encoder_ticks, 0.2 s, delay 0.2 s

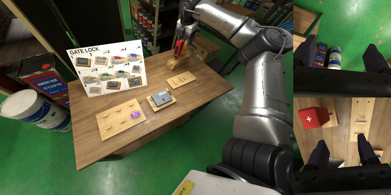R joints 118 65 -109 76 -97 102 98, 525 -590 274, -1 -27 -96, -100 3 0, 58. L joints 137 5 51 117 35 91 41, 46 519 444, 0 0 -100, 0 100 0, 94. Torso joints 306. Base. Head -39 58. Camera 213 -44 581, 41 -34 -85, -64 -77 0
3389,2793,813,2908,947,3213,3162,58,3603,2108,2631,3374,2449,3081,2512,94,306,0,0,2048,1599,2709

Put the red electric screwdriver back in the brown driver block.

done
